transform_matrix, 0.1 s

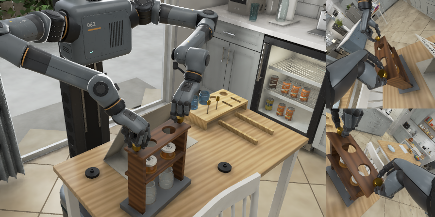R 593 -201 309, -1 -1 -100, 85 53 -1, 13, tips 17 25 123, 25 65 125, 6 45 64, -14 43 56. L 555 26 308, 3 -1 -100, -37 93 -2, 13, tips 16 -26 123, 25 -66 125, 6 -45 64, -14 -43 57. Base. Camera 1259 -703 937, -64 58 -51, 66 75 3
right matrix: -0.529 0.848 -0.005 0.593 0.848 0.529 -0.008 -0.201 -0.004 -0.009 -1.000 0.309; gripper: 0.013; thumb: 0.017 0.025 0.123; index: 0.025 0.065 0.125; middle: 0.006 0.045 0.064; ring: -0.014 0.043 0.056
left matrix: -0.928 -0.372 0.034 0.555 -0.372 0.928 -0.009 0.026 -0.028 -0.021 -0.999 0.308; gripper: 0.013; thumb: 0.016 -0.026 0.123; index: 0.025 -0.066 0.125; middle: 0.006 -0.045 0.064; ring: -0.014 -0.043 0.057
base: 0.000 0.000 0.000

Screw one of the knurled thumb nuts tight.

right matrix: -0.529 0.849 -0.006 0.593 0.849 0.529 -0.008 -0.201 -0.004 -0.010 -1.000 0.309; gripper: 0.000; thumb: 0.020 0.041 0.120; index: 0.024 0.051 0.120; middle: 0.006 0.045 0.063
left matrix: -0.969 -0.243 0.033 0.555 -0.244 0.970 -0.003 0.026 -0.032 -0.011 -0.999 0.308; gripper: 0.000; thumb: 0.017 -0.036 0.121; index: 0.024 -0.058 0.123; middle: 0.006 -0.045 0.065; ring: -0.013 -0.043 0.057
